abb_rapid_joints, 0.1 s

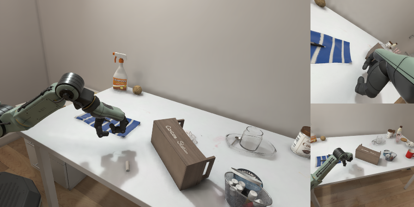R joints 26 30 99 20 -92 -30, 688 -204 65, 8 -5 -100, 98 17 7, 16, tips 22 32 129, 23 81 131, 8 52 90, -13 48 79. Torso joints 459. Camera 619 -789 510, 33 83 -44, 94 -31 12
MoveAbsJ [26.2,30.3,98.6,20.2,-92.4,-29.7], vmax, fine, tool0;
g_MoveTo 15.6;
Set_thumb [22.3,32.1,129.1];
Set_index [23.3,81.1,130.6];
Set_middle [8.3,52.4,89.5];
Set_ring [-13.4,48.3,79.3];
Set_torso [458.9];

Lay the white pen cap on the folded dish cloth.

MoveAbsJ [29.1,33.4,93.1,18.2,-90.5,-27.3], vmax, fine, tool0;
g_MoveTo 15.8;
Set_thumb [22.6,32.2,128.4];
Set_index [23.3,81.2,130.5];
Set_middle [8.3,52.4,89.6];
Set_ring [-13.4,48.3,79.4];
